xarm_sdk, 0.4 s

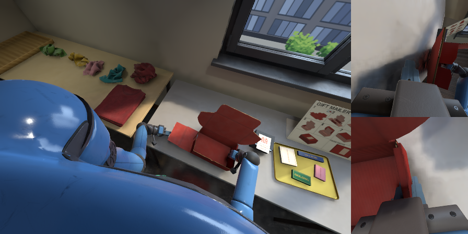R 471 -192 785, 28 18 -94, 1 -98 -18, 13. L 446 218 788, 38 -81 -44, 0 -48 88, 0. Base. Camera 90 30 1662, 48 23 -85, 43 -90 0
right.set_servo_cartesian([471.3, -192.1, 784.9, -169.1, -16.2, -2.2])
right.set_gripper_position(120)
left.set_servo_cartesian([446.3, 218.3, 787.9, 116.8, -10.2, 19.8])
left.set_gripper_position(0)
base.move(0.0, 0.0, 0.0)

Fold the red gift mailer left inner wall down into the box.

right.set_servo_cartesian([472.5, -190.4, 778.3, -173.6, -15.9, -1.0])
right.set_gripper_position(0)
left.set_servo_cartesian([448.1, 206.4, 789.0, 116.6, -10.1, 19.8])
left.set_gripper_position(1)
